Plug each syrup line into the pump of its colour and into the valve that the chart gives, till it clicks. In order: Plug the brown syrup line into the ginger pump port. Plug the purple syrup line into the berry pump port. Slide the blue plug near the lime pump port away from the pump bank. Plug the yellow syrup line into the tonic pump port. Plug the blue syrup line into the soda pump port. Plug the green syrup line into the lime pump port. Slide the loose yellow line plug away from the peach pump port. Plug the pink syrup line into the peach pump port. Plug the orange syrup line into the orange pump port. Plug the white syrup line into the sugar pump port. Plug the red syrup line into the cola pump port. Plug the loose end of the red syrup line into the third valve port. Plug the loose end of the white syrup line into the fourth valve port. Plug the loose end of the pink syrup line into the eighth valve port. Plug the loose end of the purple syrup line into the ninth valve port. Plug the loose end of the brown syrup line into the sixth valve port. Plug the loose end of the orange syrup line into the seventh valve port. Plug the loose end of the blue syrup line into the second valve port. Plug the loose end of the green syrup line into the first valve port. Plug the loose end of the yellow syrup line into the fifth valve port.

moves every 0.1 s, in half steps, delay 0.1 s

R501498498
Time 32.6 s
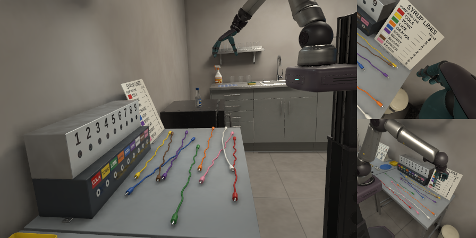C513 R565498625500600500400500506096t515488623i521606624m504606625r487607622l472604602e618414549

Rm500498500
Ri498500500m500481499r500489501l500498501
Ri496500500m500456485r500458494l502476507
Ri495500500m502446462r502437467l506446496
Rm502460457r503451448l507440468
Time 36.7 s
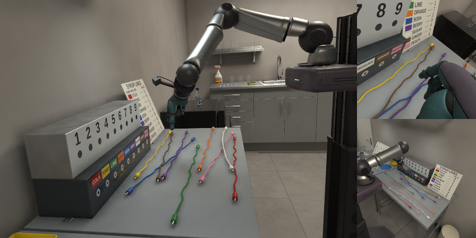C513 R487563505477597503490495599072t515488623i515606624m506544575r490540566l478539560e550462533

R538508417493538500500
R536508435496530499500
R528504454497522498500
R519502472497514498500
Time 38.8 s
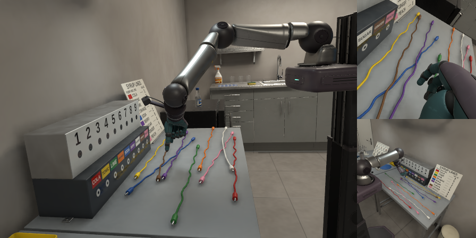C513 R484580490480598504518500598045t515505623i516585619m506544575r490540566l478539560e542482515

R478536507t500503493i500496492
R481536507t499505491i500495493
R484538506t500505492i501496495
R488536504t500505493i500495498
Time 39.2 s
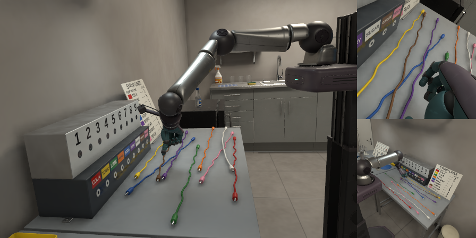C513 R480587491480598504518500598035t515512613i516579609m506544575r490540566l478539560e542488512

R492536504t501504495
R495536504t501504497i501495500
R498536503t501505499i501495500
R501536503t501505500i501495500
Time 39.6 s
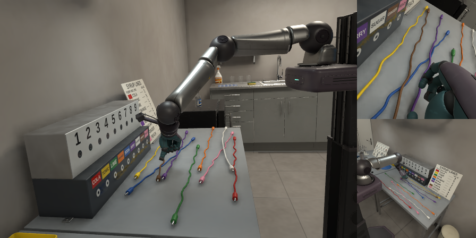C513 R478594491480598504518500598027t516517607i517573608m506544575r490540566l478539560e542494509

R501534503t500505500i500495500
R502536501i500495500
R502538501t500502500i500495500
R508540498t501503500i501495500
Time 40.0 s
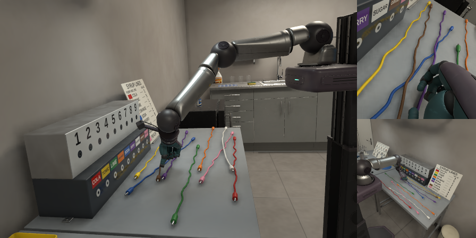C513 R478601491480598504518500598018t516523607i517567608m506544574r490540566l478539560e542500507

R514538497500496500500t501504500i501495500
R531528490499488497500t501504500i501495500
R547514483499478497500t500504500i500495500
R558498479499474497500t500504500i500495500
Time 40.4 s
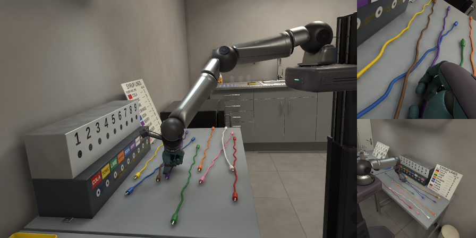C513 R481608490481598503513500599010t517527607i518561608m506544574r490540566l478539560e543504506

R557486480501474496500t500500499i500502500
R537470484499474497500t500497500i499509500
R514454490498474499500t500497500e498452525
R497450491499468502500e497454527
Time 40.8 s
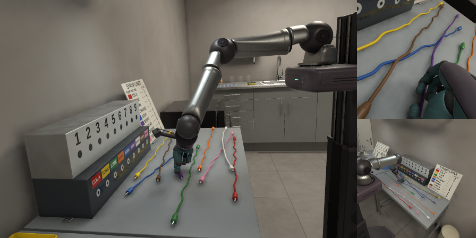C513 R489604486482598500497499600012t517527606i518565608m506544574r490540566l478539560e542497510

R492458487499462502500
R491466484499458502500
R491470484499456502500
R492474487498456503500
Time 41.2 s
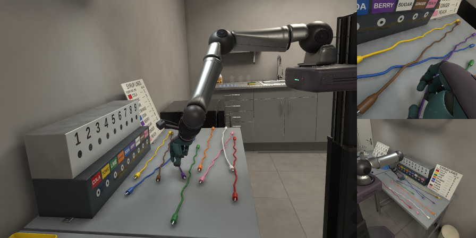C513 R487597483482598495473500596014t517527607i517568608m506544574r490540566l478539560e542488514

R491476489498456503500
R491480489498456503500
R489482488498454503500
R489486488498454503500
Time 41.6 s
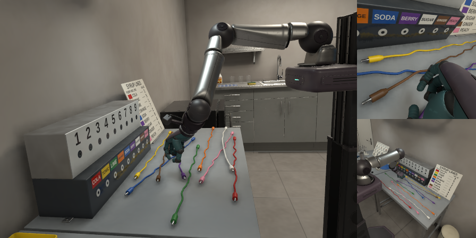C513 R485593480482598489447500585014t517527607i517568608m506544574r490540566l478539560e543482518

R488490489499456502500
R488492489497456501500
R485494490496456502500
R485498490496456502500
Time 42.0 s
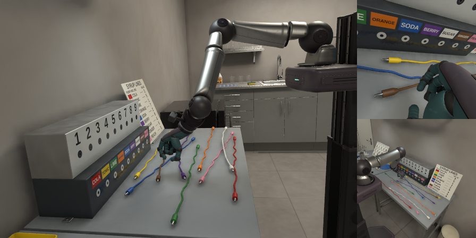C513 R483592478486598483425500567014t517527607i517568608m506544574r490540566l478539560e544477521

R484502492496456502500e505500525
R482504491496456502500e505504528
R482506491496454502500e505506525
R482506491496454502500e504506519
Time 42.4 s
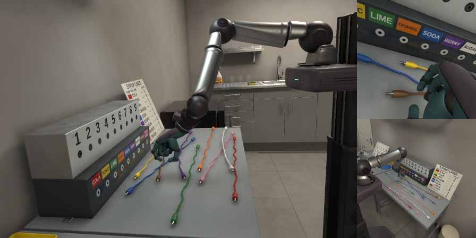C513 R480592475490597478410501543014t517527607i517568608m506544574r490540566l478539560e544477525

R482508491496456502500e504510519
R482510491496456502500
R484516492496458502500
R486524493497464501500
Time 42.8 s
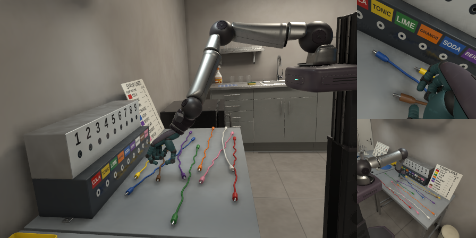C513 R476594473496596474401500516014t517527607i517568608m506544574r490540566l478539560e545478528

R492532494499474502500
R496526495499486502500
R500514500
hold
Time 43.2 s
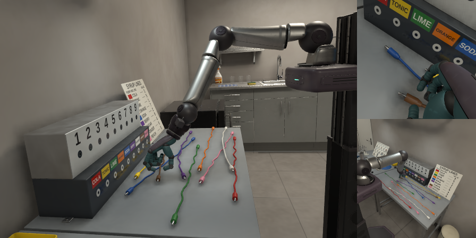C513 R475600472500596473400500501014t517527607i517568608m506544574r490540566l478539560e544483528

hold
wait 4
R504496501
hold
hold
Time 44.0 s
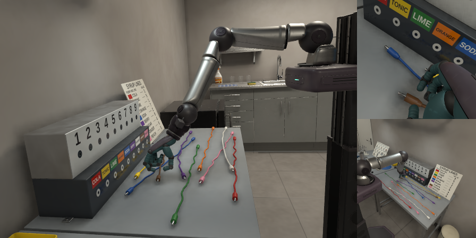C513 R475600472500596473400500501014t517527607i517568608m506544574r490540566l478539560e544484529

hold
R497516505498502499500
R490534508497504501500
R490544508497506501500
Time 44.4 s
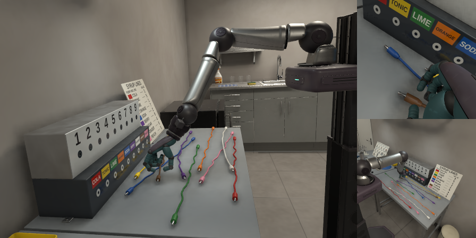C513 R474601472500596472400500502014t517527607i517568608m506544574r490540566l478539560e544484529

R496540507
R499526504
hold
hold
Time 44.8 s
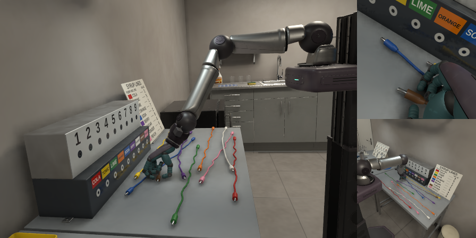C513 R473608473499596471400500504014t517527607i517568608m506544574r490540566l478539560e544492529

Rt500505500i501495500
hold
Ri500494500
Rt500502500i500495500
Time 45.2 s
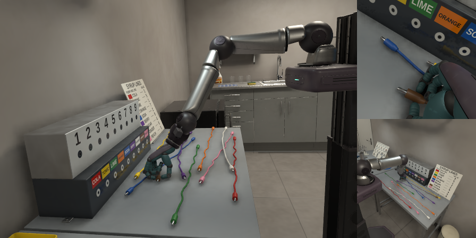C513 R473608473499596471400500504008t518531607i518563608m506544574r490540566l478539560e544493529

Ri500495500
Rt500502500i501494500
Rt500504497i501494496m500500499r500500499l501500499
Rt501511493i502489492m500500497r500500497l501500497
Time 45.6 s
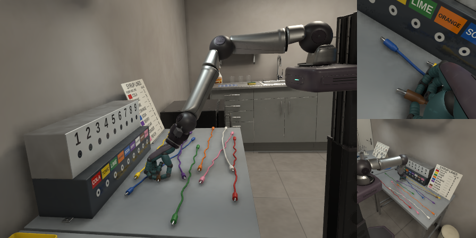C513 R473608473499596471400500504005t517532607i518559609m506544574r490540566l478539560e544493529

R503494499t502517490i503485489m500500497
R503474499i503486491m500500497r500500497l501500497
R502452501t502517492i503484491m500500497r500500497l501500497
R503440502i503483491m500500497r500500497e502446501
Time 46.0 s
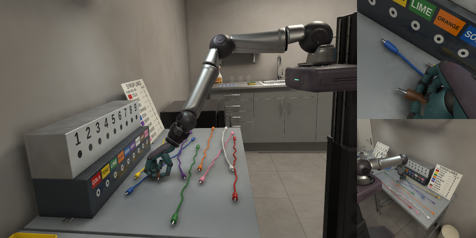C513 R473605473499596471400500504002t517534605i519558607m506544571r490540563l479539556e544491529

R503442502m500500497r500500497l500500498
R502462501
R502482501t503517491m500500497r500501497l500500498
hold
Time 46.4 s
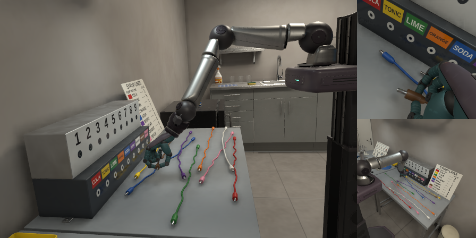C513 R473597473499596471400500504002t517534606i518558608m506544567r491540559l479539554e545482529

Rt503517490m500500497l500501498
Rm500501498r499501498
hold
R502496501
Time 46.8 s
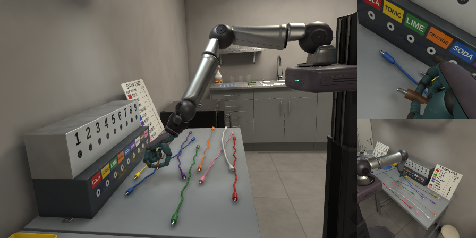C513 R473597473499596471400500504002t518534606i518558608m506544564r490541557l479540552e545482529

R503480499m500501499r500502499l500501499
R503458499
R508430498
R516408498
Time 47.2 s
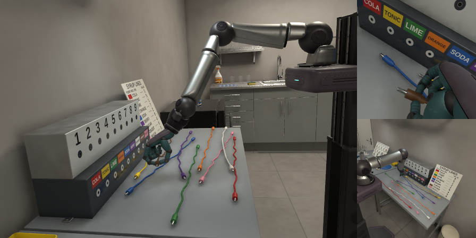C513 R473592473499596471400500504003t518534606i518558608m506545563r490543556l478541551e545479529

R527394496e523398491
R534392496
R539394495
R539398495
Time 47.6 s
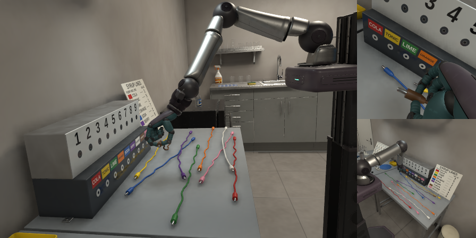C513 R477574472498596471400499504003t518534606i518558608m506545563r490543556l478541551e549461528

R535410495
R529428496
R520456499
hold
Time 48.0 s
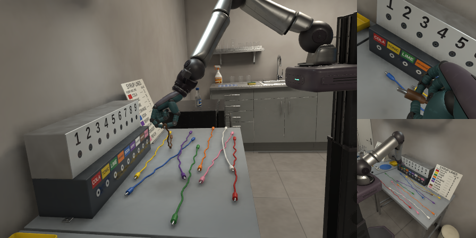C513 R483558471498596471400499504003t518534606i518558608m506545563r490543556l478541551e556444524

R504494501
hold
hold
hold
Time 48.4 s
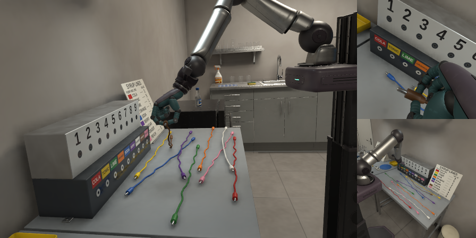C513 R483557471499596471400500504003t518534606i518558608m506545563r490543556l478541551e558442523

R503500502
R503510502e501514503
R503524502e499530502
R503542502e499546502
R502554501e495556504
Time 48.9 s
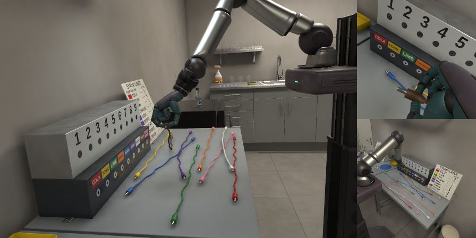C513 R484560471499596471400500504003t518534606i518558608m506545563r490543556l478541551e558444523

R502560501e494562506
R502556501e495560504
R502552501e499556502
R503550502e500552500
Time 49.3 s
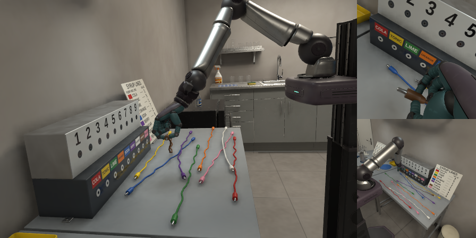C513 R483571471499596471400500504003t518534606i518558608m506545563r490543556l478541551e557454524

R503548502e499550497
R503546502e499548497
R502544501e501546496
R502536501e506540492
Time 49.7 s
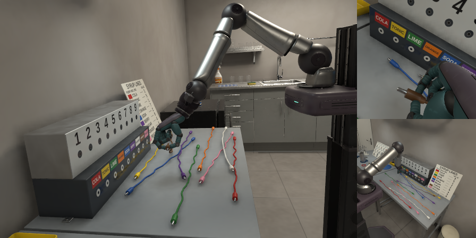C513 R484580471499596471400500504003t518534606i518558608m506545563r490543556l478541551e557464524

R502522501e505526489
hold
hold
hold
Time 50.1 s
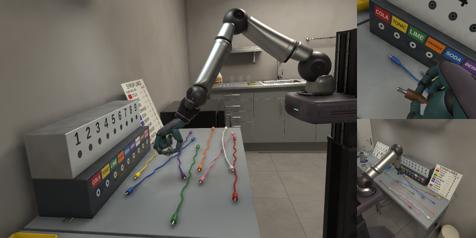C513 R483584471499596471400500504003t518534606i518558608m506545563r490543556l478541551e558469523

hold
hold
R502500504500502500500
R501498513500510500500
R500498524497520501500
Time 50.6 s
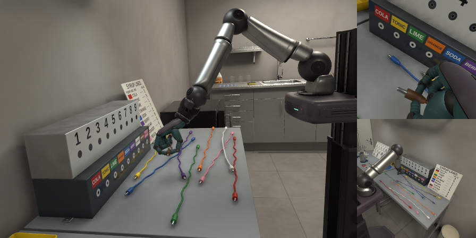C513 R483584471499596471400500505003t518534606i518558608m506545563r490543556l478541551e558469523

R500498539496530502500
R499500548496538502500
R499502552496542502500t503516492i504483489
R499502552496544502500
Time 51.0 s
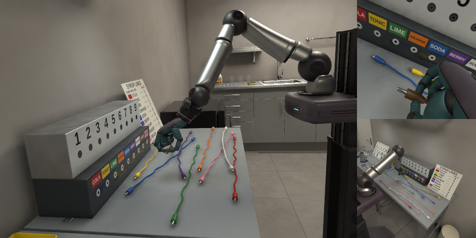C513 R483584478492595470403499524003t518534606i518558608m506545563r490543556l478541551e558469527

R499504552496544502500
R498506554497544501500
R498506554499544502500e496510507
R498508554498544503500
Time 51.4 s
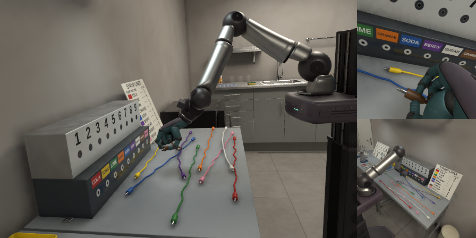C513 R481585487483594472413500550003t519534606i518558608m506545563r490543556l478541551e558470530

R498508554498544503500
R498510554498544503500
R496510553498546503500
R497510551498544503500
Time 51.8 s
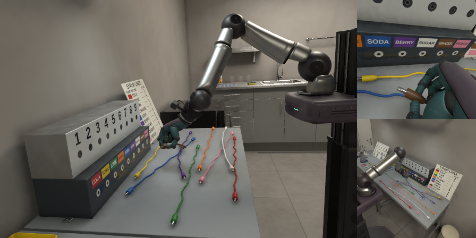C513 R480587497474594476431499572003t519534606i518558608m506545563r490543556l478541551e557472531

R497512551499544504500
R498512554499544504500
R498514554499544504500
R497512555498544503500
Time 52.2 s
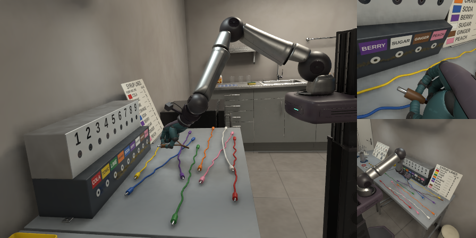C513 R479589507466592484453498588003t519534606i518558608m506545563r490543556l478541551e555475530

R498514554498544503500
R496512553499546504500
R497514551499546504500
R493514550499544504500
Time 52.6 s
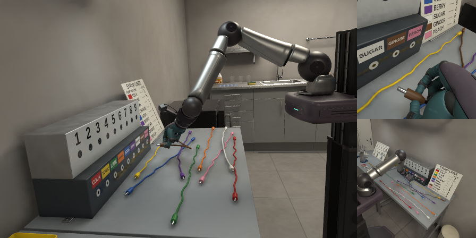C513 R478592517460591493480499598003t519534606i518558608m506545563r490543556l478541551e553480530

R487516552498544503500
R479518553498544503500
R461520551499540502500
R446520545501536503500
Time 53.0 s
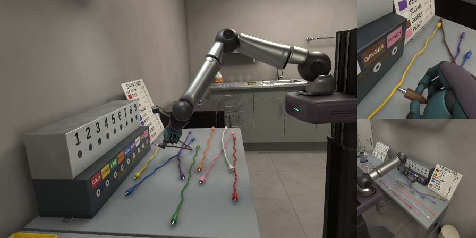C513 R474595527458590503508500600003t519534606i518558608m506545563r490543556l478541551e550486530

R441518535501526503500
R447514522501516503500
R466506511
hold
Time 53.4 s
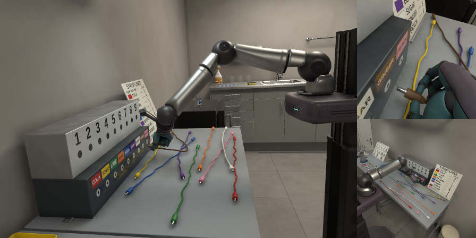C513 R464598533458590510523500597003t519534606i518558608m506545563r490543556l478541551e546498527

hold
hold
R494498498
R488498499
R487498498
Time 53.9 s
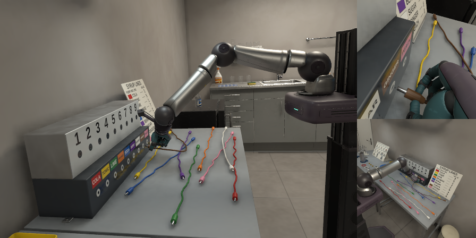C513 R462598533457590510523500597003t519534606i518558608m506545563r490543556l478541551e545500526

R492496502500498500500
R494492501500496500500
R495488504500494500500
R495486504t501516491i504483488
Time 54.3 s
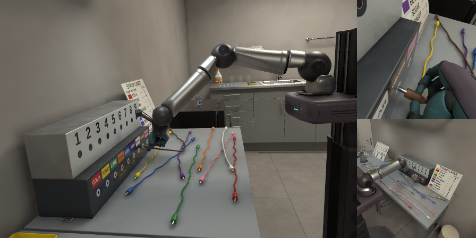C513 R460598533458590510522500597003t519534606i518558608m506545563r490543556l478541551e545501526

R495486504
hold
hold
hold
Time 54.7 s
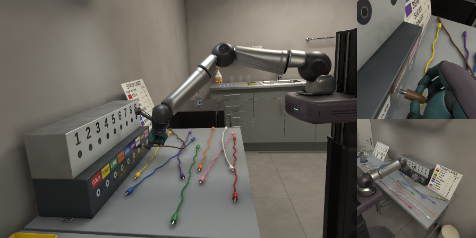C513 R460597534458590509521500598003t518534606i518558608m506545563r490543556l478541551e545500526

hold
R493494500499504502500
R487494501500510500500
R484494502500514500500
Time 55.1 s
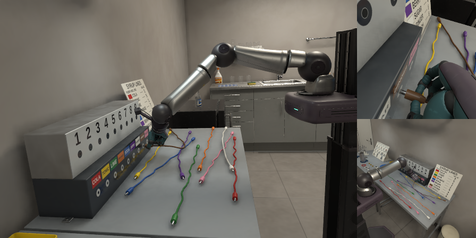C513 R459596534458590509521500598003t518534606i518558608m506545563r490543556l478541551e545500526

R484494502501514503500t502518490i504482489
R483494503501512506500
R481494504501510506500
R481494504501508506500
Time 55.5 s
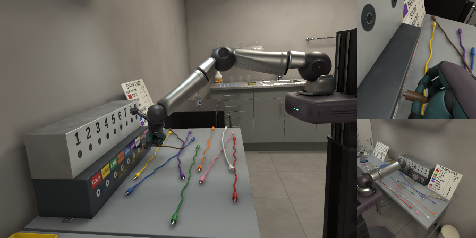C513 R457596534458590513530500596003t516534606i518558608m506545563r490543556l478541551e544504523

R483494503501506506500
R486494503503504507500
R488494504504500508500
R493496503503490509500
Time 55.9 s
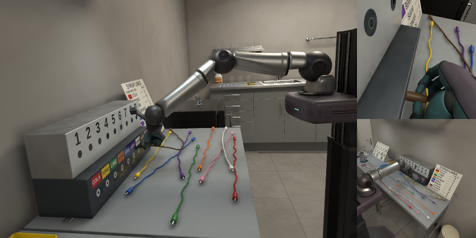C513 R456596534457589516534500594002t514535605i518558608m506545563r490543556l478541551e543507522

R501496503502480508500
R502496501499482504500
hold
hold
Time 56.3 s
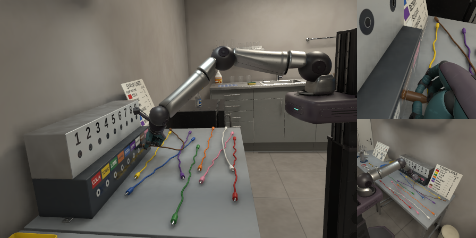C513 R456596534452587513526500597003t515535605i518558608m506545563r490543556l478541551e544503524

hold
R502496501500494500500
R506498499500492500500
R506498499500492500500
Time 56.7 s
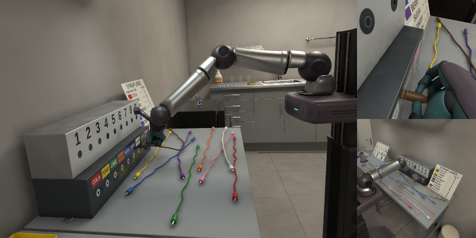C513 R456596534452587512524500597003t516534606i518558608m506545563r490543556l478541551e545502525

hold
Rt503512495i503487492m500499503r500499502l500499501
Rt501501499i500500497m500498507r500499504l500499503
R503498499t500495500i499508499m500500508r500498508l501498506
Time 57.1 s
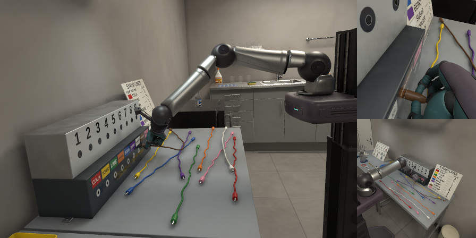C513 R457596534452587510521500598003t517534606i518558608m506545563r490543556l478541551e545501525

Rt500493501i499509500m500500508r500499505l501499507
Rt500492501i499508500m500500505
Rt500496500i499503500r500500503
Rr500500504l500500502
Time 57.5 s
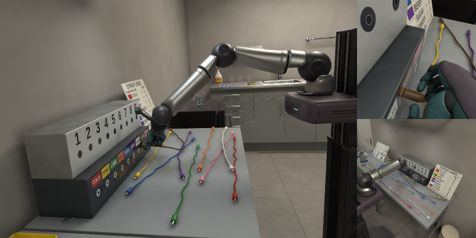C513 R457596534452587510521500598014t517527607i517568608m506544573r490541562l479539558e545500525

R503496502i500499500m500500501r500500504l500500501
R512478501r499499504
R523458498m500500501
R546438492r500499501
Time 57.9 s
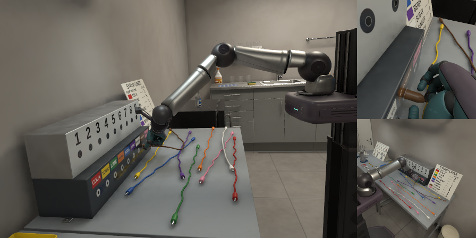C513 R457595534452587510521500598015t517526606i517568607m506544574r490541567l479539560e545499526

R568432488r500500499
R589440485
R603454483r500500498
R609464481
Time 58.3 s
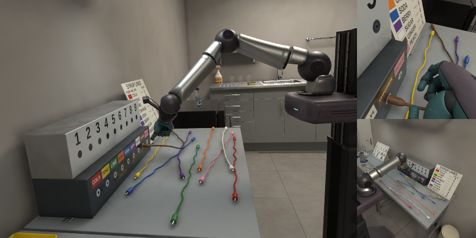C513 R468584532451587510521500598015t517526606i517568607m506543574r490540567l479539560e551485529

R612468481e542432513
R610468480e543436512
R606468482
R588474484
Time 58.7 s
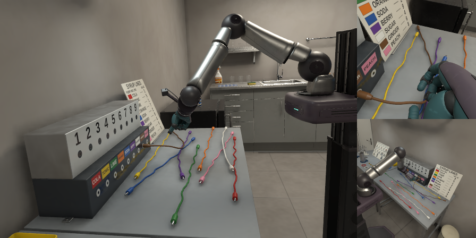C513 R487578529451587510521500598015t517526606i517568607m506543574r490540566l479539560e558471531

R565482489
R536490493
hold
hold
